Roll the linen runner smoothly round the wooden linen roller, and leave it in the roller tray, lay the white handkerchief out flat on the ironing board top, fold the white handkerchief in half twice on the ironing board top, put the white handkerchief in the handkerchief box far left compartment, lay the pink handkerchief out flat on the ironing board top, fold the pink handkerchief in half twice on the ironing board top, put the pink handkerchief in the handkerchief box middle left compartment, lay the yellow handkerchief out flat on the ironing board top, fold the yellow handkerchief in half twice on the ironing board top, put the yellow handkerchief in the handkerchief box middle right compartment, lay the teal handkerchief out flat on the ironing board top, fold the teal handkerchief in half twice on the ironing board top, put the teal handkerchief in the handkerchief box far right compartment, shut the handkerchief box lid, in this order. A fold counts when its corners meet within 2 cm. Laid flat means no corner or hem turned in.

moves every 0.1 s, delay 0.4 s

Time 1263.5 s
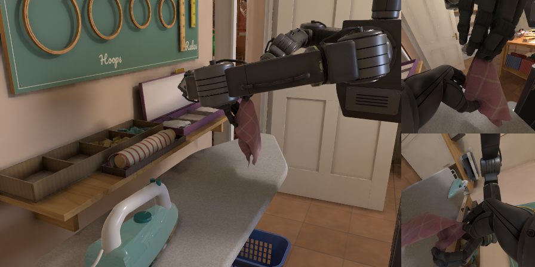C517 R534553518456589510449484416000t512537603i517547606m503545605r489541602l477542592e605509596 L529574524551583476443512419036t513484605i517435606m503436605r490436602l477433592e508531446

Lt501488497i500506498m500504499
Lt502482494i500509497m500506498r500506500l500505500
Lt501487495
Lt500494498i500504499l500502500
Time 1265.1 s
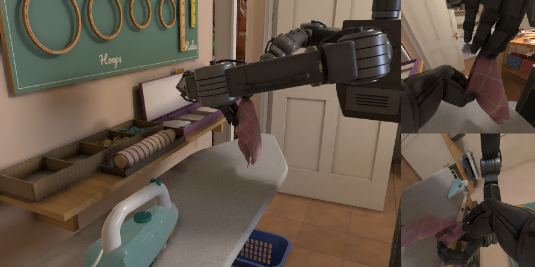C517 R534553518456589510449484416000t512537603i517547606m503545605r489541602l477542592e605509596 L528574525551583476443512419005t513469604i518451604m503451605r490454602l477453592e508531447

hold
hold
Li500501500r500501500l500501500
Lt500499500
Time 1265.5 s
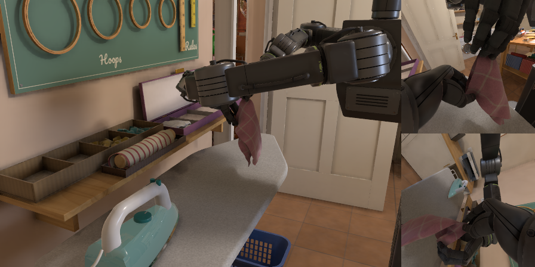C517 R534553518456589510449484416000t512537603i517547606m503545605r489541602l477542592e605509596 L528574525551583476443512419006t513470604i518450605m503451605r490455602l477453592e508531447

Lm500501501
Lr500501500l500501500
Li500501500m500501500
Lt500499500m500501500r500501500l500501500
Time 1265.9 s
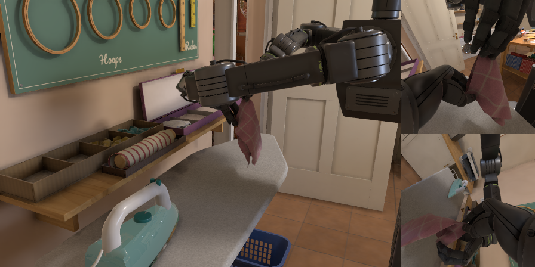C517 R534553518456589510449484416000t512537603i517547606m503545605r489541602l477542592e605509596 L528574525551583476443512419008t512471605i518450605m503451605r490455602l477454592e508531447

Lr500501500
Li500501500m500501500l500501500
Lt500499500r500501500
Lm500501500r500501500l500501500
Li500501500
Lt500499500m500501500r500501500l500501500
hold
Lt500500499m500499500r500499500l500499500
Lt500502500i500499500m500498500r500494500l500495500
Lt500503500i500498500m500497500r500492500l500494500
Lm500497500r500493500l500493500
hold
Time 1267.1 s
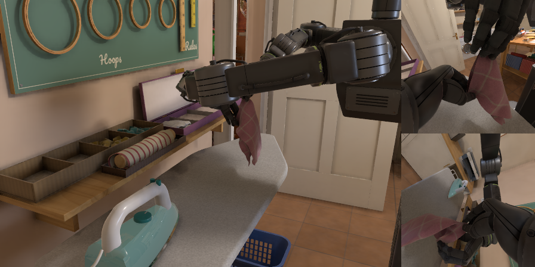C517 R534553518456589510449484416000t512537603i517547606m503545605r489541602l477542592e605509596 L528574525551583476443512419002t513468605i518453606m503454605r490459602l477457592e508531447

Lt500497500i500504500m500503500r500503500l500504500
L501501499t500495500i500506500m500505500r500505500
Li500506500m500505500r500505500l500506499
Lt500495500i500506499m500506500r500505500l500506499
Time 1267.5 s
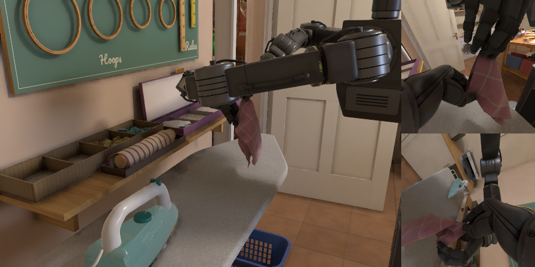C517 R534553518456589510449484416000t512537603i517547606m503545605r489541602l477542592e605509596 L528574525551583476443512419007t513471604i518451605m503451605r490451602l477450592e508531447

Lt500495500i500507498m500506500r500505500l500506500
Lt500493500m500506500r500505500
Lt500492497m501503498r500504500
Lt501483494i498510497m501506497
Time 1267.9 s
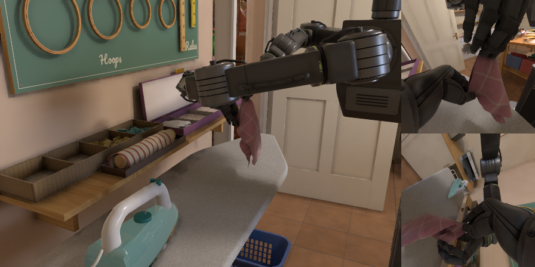C517 R534553518456589510449484416000t512537603i517547606m503545605r489541602l477542592e605509596 L528574525551583476443512419000t513468605i518455606m503455606r490456602l477456592e508531447

Lt502474490i498515494m501509495
Lt503472489i498515493
Lm501509496
hold
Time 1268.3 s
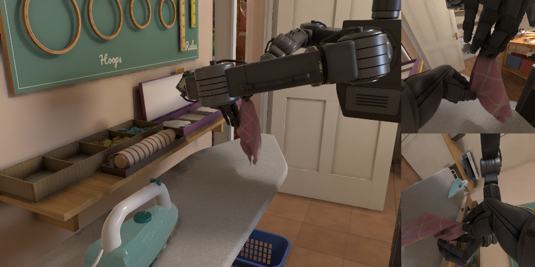C517 R534553518456589510449484416000t512537603i517547606m503545605r489541602l477542592e605509596 L528574525551583476443512419000t513469606i518456606m503457607r489461602l477460592e508531447

Li499516493
hold
hold
hold
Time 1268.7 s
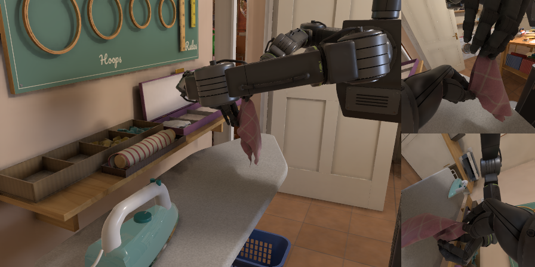C517 R534553518456589510449484416000t512537603i517547606m503545605r489541602l477542592e605509596 L528574525551583476443512419000t512467606i518456606m504458607r489461602l477460592e508531447

R500502498500501500500 L497497501501497500500
R500503497500503501500 L493494502501493500500
R499504496500504501500 L489491502502491500500
R499504495500505501500 L487489501502489500500
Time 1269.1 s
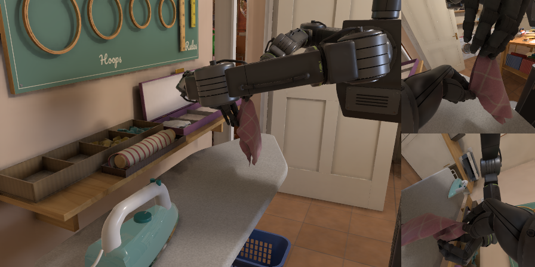C517 R534553518456589510449484416000t512537603i517547606m503545605r489541602l477542592e605509596 L528574525551583476443512419000t512467606i517456606m504458607r489461602l477460592e508531447

R499504495499504501500 L487488501502489500500
R499504495499504501500 L488487500502489501500
R499504495499504501500 L489487499502489500500e496491486
R499505496499505500500 L489488498502489500500
